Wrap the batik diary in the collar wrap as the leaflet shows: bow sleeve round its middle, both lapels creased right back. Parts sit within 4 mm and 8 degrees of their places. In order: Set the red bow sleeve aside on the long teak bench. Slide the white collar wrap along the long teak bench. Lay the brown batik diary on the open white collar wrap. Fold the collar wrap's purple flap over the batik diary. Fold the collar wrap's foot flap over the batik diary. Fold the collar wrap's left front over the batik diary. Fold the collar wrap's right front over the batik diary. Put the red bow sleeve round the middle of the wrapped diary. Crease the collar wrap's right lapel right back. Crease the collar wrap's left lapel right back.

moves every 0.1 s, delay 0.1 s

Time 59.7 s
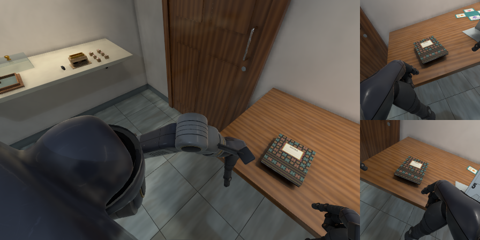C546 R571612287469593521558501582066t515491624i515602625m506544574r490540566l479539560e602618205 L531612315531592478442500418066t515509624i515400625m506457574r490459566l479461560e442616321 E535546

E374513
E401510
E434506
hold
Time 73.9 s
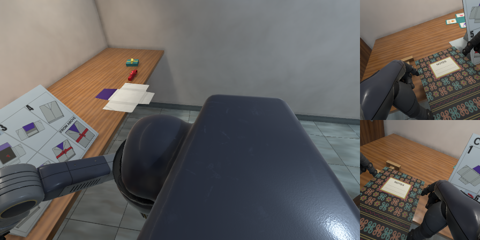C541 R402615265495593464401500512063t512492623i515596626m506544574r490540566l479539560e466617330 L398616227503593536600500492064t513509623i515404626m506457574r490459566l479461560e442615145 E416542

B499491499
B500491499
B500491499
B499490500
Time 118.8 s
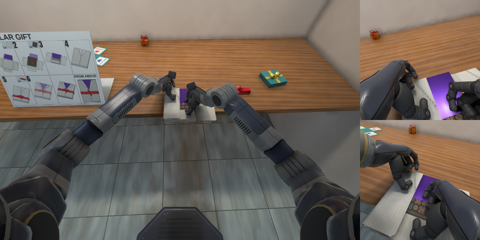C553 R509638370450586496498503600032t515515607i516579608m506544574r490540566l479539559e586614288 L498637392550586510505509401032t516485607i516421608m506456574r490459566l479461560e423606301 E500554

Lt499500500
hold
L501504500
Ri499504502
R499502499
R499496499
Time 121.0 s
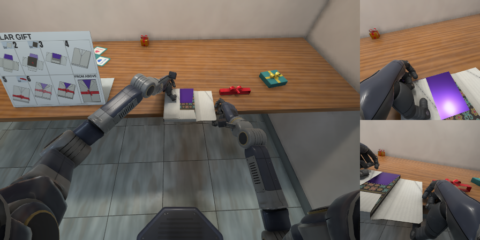C553 R541643365455578544522462590031t515515607i516579608m506544574r490540566l479539559e570634244 L498638392550586510505509401031t516485607i516421608m506456574r490459566l479461560e423605301 E500554

R500483500499500504500
R498482500499499506500 Lt497500501
R495482500498498507500
R492482500496497507500t501500501
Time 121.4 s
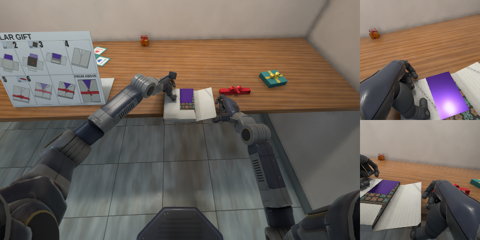C553 R540635365448574542524465591031t515515607i516579608m506544574r490540566l479539559e574633247 L498637392550586510505509401031t516485608i516421608m506456574r490459566l479461560e423605301 E500554

R489481501495496506500
R486482501494495506500
R483484502493494505500
R479487502492494502500
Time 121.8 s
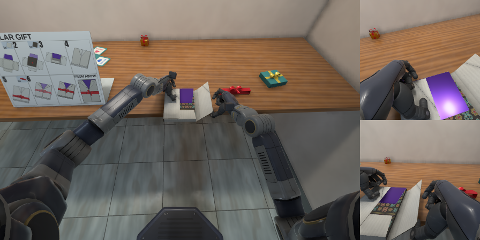C553 R534628365440573533521474594032t515515608i516579608m506544574r490540566l479539559e584629256 L498637392550586510505509401031t516485608i516421608m506456574r490459566l479461560e423605301 E500554

R476490502491493500500
R475493502491493498500t501501499e517481537
R475496503491493495500
R474500503492494494500
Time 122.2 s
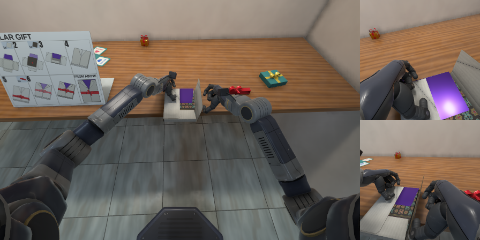C553 R523624366439578514509489599031t516515607i516579608m506544574r490540566l479539559e590621272 L498637392550586510505509401031t516485608i516421608m506456574r490459566l479461560e423605301 E500554

R475502503493495494500
R478505503495496493500
R481507503496497493500
R483510502496498494500t500499500 Lt498500500
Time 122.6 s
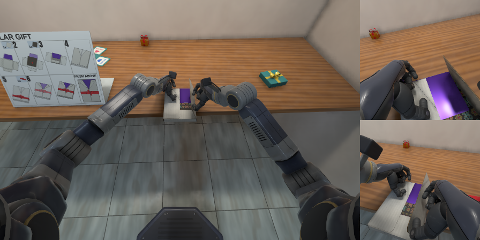C553 R514626367446584504502496600030t516516607i516579608m506544574r490540566l479539559e589615284 L498637392550586510505509401031t516485608i516421608m506456574r490459566l479461560e423605301 E500554

R486512502497498496500
R489513502
R491514502
R493514501i500501500e497501500
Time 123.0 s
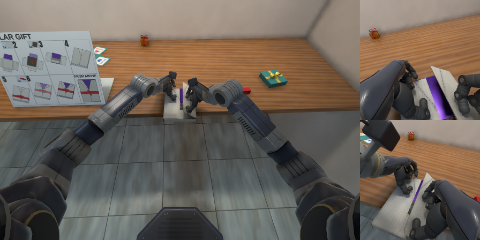C553 R509631368450586500500500600031t516515607i516578608m506544574r490540566l479539559e586615287 L498637392550586510505509401032t516485607i516421608m506456574r490459566l479461560e423605301 E500554

R496513501
R499511501
R500509500
R501508500 Lt497500501
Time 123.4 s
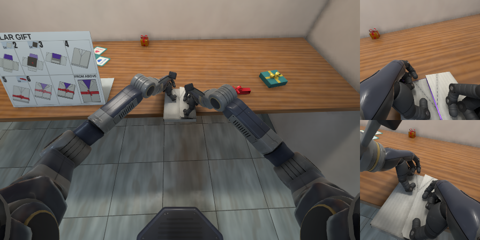C553 R507637368450586500500500600032t516515607i516579608m506544574r490540566l479539559e585616287 L498638392550586510505509401032t516485607i516421608m506456574r490459566l479461560e423606301 E500554

R502507500t499500501
R502505500
hold
hold
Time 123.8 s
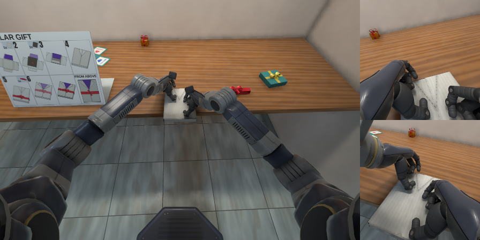C553 R507638368449586500500500600031t517515607i516579608m506544574r490540566l479539559e585616286 L498638393550586510505509401031t516485608i516421608m506456574r490459566l479461560e423606301 E500554

L505502500500508502500
Rt497501501 L509500501500516503500
Rt496501501 L511501500501521504500e502483513
Ri499500501 L512501499502524505500t500500501
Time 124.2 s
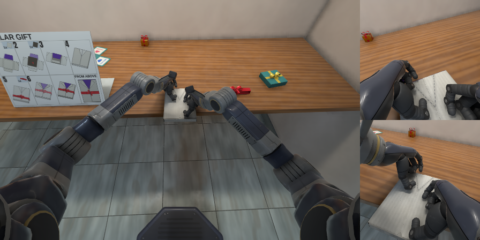C553 R507638368449586500500500600031t517515607i516579608m506544574r490540566l479539559e585616286 L500637393548588502490508401031t514485608i516421608m506456574r490459566l479461560e424601305 E500554

R501505500500500499500 L512502498501526506500
L513502498500527506500t501500500
Rt495501500 L513503497498527507500
L512504496496526507500t501500500
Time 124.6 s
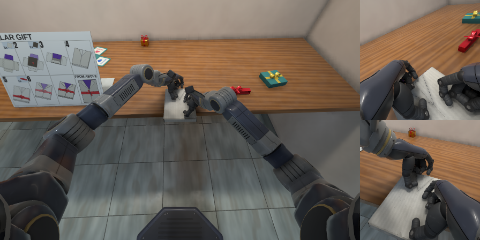C553 R507638368450586500500500600031t517515608i516579608m506544574r490540566l479539559e585616286 L505638391538591486452506412031t514485608i516421608m506456574r490459566l479461560e432594312 E500554

L508504497497517504500t501501501
L504505498t501501501
R505505499 Lt501501501
R509504499t495501500 L501505498
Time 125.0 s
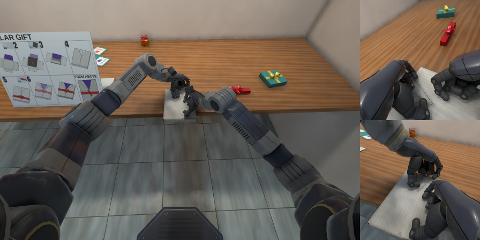C553 R507638368450586500500499600031t517515607i516578608m506544574r490540566l479539559e586616286 L507639390529593476436500423031t515485607i516422608m506456574r490459566l479461560e439590315 E500554

R513499500i499501500
R516493501t495499501
R522485506500499498500
R528479511500498495500t502499500i500499500 Lt500501501i500499501
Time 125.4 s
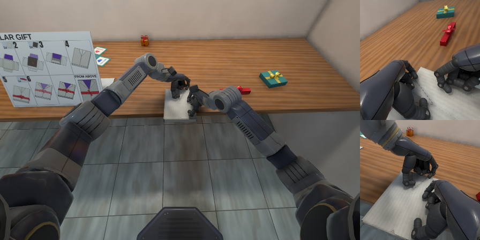C553 R513636369450587500500500600031t512516608i516579608m506544574r490540566l479539559e589615285 L507639390529593476436500423031t516485607i516422608m506456574r490459566l479461560e439590315 E500554

R538480517500498493500t504499500i500499500e518478512
R547482522501497493500e520476511
R554485525501497492500t502500500e518477509 Lt499501501i499498501
R557487526501497491500e515476510
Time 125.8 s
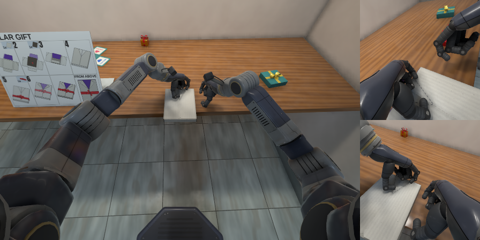C553 R535628378461592499495500600031t515515608i516578608m506544574r490540566l479539559e597605289 L507638390529593476436500423031t516485607i516422608m506456574r490459566l479461560e439590315 E500554

R558489527501497491500e513475510
R558491527501497491500e510476511
R555494526501498491500e506479511
R551497524501498491500e503480511 Li499497502
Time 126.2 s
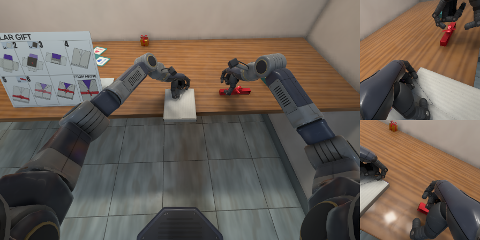C553 R561624390474597498491500600031t516515608i516578608m506544574r490540566l479539559e601595293 L507638390529593476436500423031t516485607i516422608m506456574r490459566l479461560e439590315 E500554

R543503520501498493500
R534508515500498494500
R518507508500499496500 Lt499501501
hold
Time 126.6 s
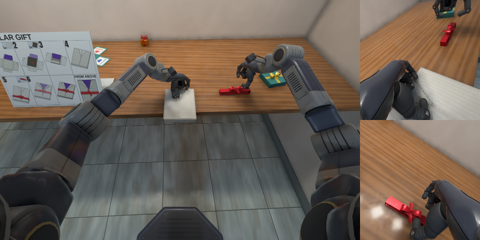C553 R575626396482598497488501599031t516515608i516578608m506544574r490540566l479539559e601590297 L507638390529593476436501423031t516485607i516422608m506456574r490459566l479461560e438590315 E500554

R500500499 Li499496501
hold
Lt498500501
hold
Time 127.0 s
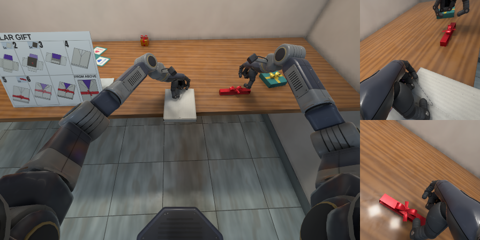C553 R576626397483598498488500599031t516515608i516578608m506544574r490540566l479539559e601591296 L507638390529593476436500423032t515485607i516421608m506456574r490459566l479461560e438590315 E500554

R499500500 Lt499500502
R498500500
hold
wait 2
R500506499t501504498i501496499
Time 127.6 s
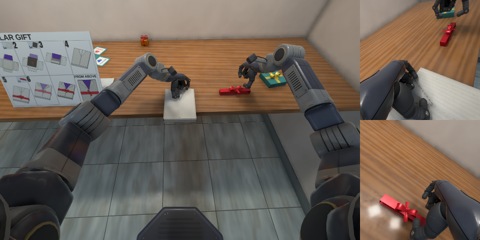C553 R575626397483598498488500599031t516515608i516578608m506544574r490540566l479539559e601591297 L507638390529593476436500423032t515485608i516421608m506456574r490459566l479461560e439590315 E500554

R500513499500499500500
R499518500
R499519500501499500500t500504500i500495500 Lt499500501
R499519500500499500500
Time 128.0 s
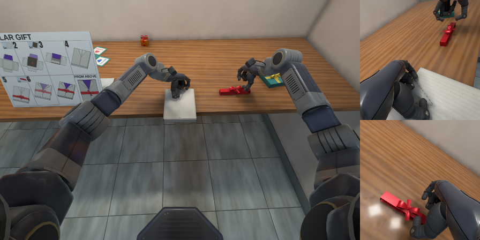C553 R575632397482598498487500599025t517519606i517575608m506544574r490540566l479539559e599594296 L507638390529593476436500423032t515485608i516420608m506456574r490459566l479461560e439590315 E500554

R500515500500499500500t500503500 Li500499501
R499508499
R500503499t500501500
Ri500497499m500500499r500500499
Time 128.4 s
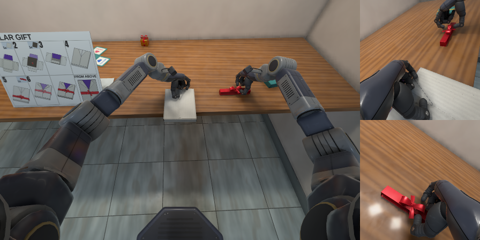C553 R575638397482598497486500599019t516523606i517571608m506544574r490540566l479539559e598596295 L507638390529593476436500423032t515485608i516421608m506456574r490459566l479461560e439590315 E500554

Rt500501500i500499500m500500499r499500500
Rt500502499i500497499r500500499 Lt498500501
Rt501504500i501496500m500500501r500500501
Rt501504500i501495500
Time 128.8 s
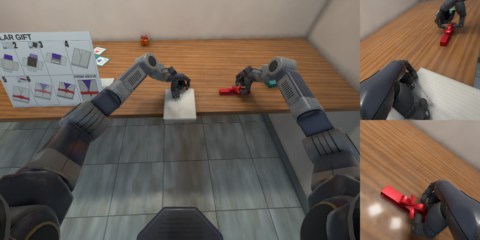C553 R575638397482598497486500599015t517525606i517567607m506544574r490540566l479539559e598596295 L507638390529593476436500423032t515485608i516421608m506456574r490459566l479461560e439590315 E500554

Rt501504501 Li499500501
Ri500496500
Rt500502500i500496500
Rt500503500i500496501r500500499
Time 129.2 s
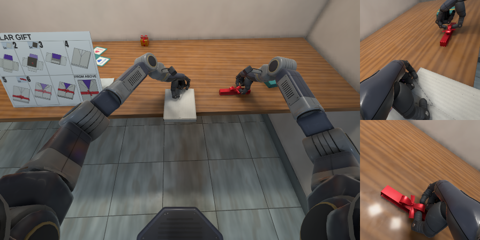C553 R575638397482598497486500599009t517529607i518562607m506544575r490540567l478539559e598596295 L507638390529593476436500423032t515485608i516421608m506456574r490459566l479461560e439590315 E500554

Rt500503500i500496501
Rt500504500i500495500
Ri501494500
Rt500500499i500498499
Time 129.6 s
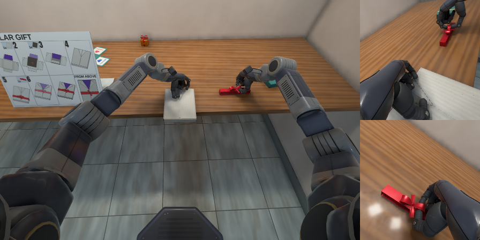C553 R575638397482598497486500599004t517532607i518558609m506544575r490540566l479539559e598596295 L507638390529593476436500423032t515485608i516421609m506456574r490459566l479461560e439590315 E500554

Rt501504497i501495496m500500498r500500498l500500499
Rt501509495i502491494m500500497r500500497l501500497 Li499500500
Rt501510495i502491494m500500497r500500497
Rt501510496i502489495m500500497r500500497l501501497 Li500501500
